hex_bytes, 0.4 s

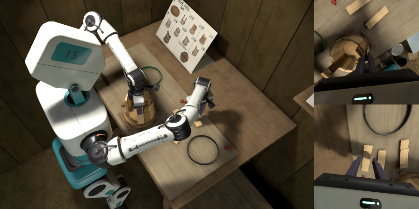R 210 1234 762, 0 100 0, -92 0 -38, 46. L -85 1141 725, 0 100 0, 13 0 -99, 11. Base. Camera 1299, 0 83 56, 100 0 0

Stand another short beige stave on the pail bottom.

80080082D800800800A368097D8826800800800FF6800800800
